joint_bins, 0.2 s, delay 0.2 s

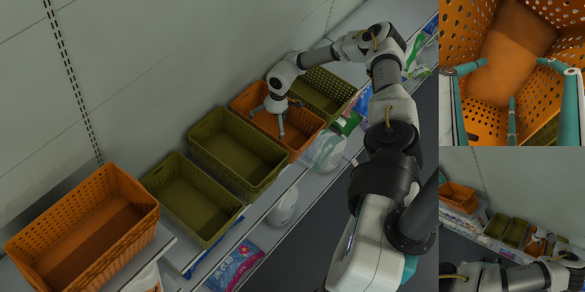R joints 64 80 -112 71 -77 44 96, 358 -604 36, 0 0 -100, 33 94 0, 127, tips 0 -70 200, 60 35 200, -61 35 199. Torso joints 548. Base. Camera 162 447 1443, 20 -53 -82, -92 -39 2

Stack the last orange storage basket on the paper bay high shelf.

128 128 128 128 128 128 128 213 128 120 128 135 132 128 121 132 128 128 128 128 128
